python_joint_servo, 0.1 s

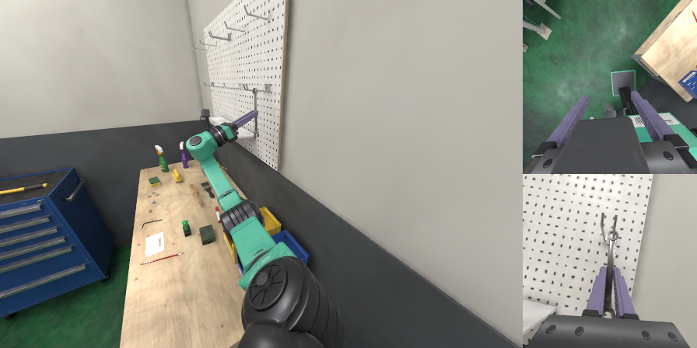R joints 52 50 9 45 -90 -81 -114, 289 -720 594, -57 -73 38, -75 65 11, 13. L joints 168 22 -135 70 154 -115 33, 387 197 608, 0 0 -100, 0 -100 0, 80. Torso joints 942. Camera 79 -90 702, 24 -85 -47, -96 -27 0
right.servo_j([0.915, 0.867, 0.166, 0.792, -1.572, -1.412, -1.994])
right.gripper.move(0.013)
left.servo_j([2.939, 0.388, -2.350, 1.223, 2.680, -2.008, 0.573])
left.gripper.move(0.080)
torso.move(0.942)

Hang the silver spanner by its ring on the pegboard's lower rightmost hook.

right.servo_j([0.914, 0.869, 0.163, 0.786, -1.576, -1.413, -1.981])
right.gripper.move(0.050)
left.servo_j([2.940, 0.388, -2.349, 1.224, 2.681, -2.008, 0.574])
